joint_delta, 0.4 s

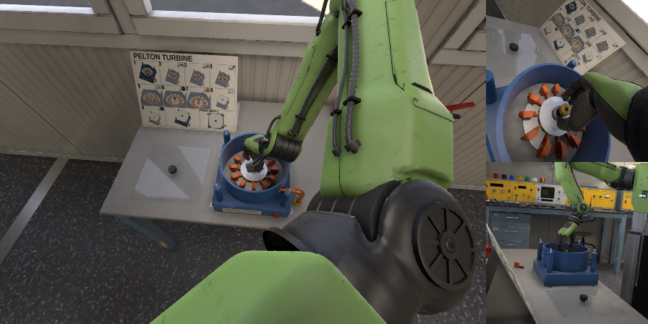R joints -63 133 136 -56 142, 373 -293 136, -5 -1 -100, 98 -20 -5, 40, tips 15 19 124, 24 74 125, 6 74 126, -10 40 66. Torso joints 707. Base. Head -37 57. Camera 106 -42 708, 43 -33 -84, -61 -80 0

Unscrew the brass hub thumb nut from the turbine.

R495508501490514493t500505500i500495500m500494500r500500500 B500500500
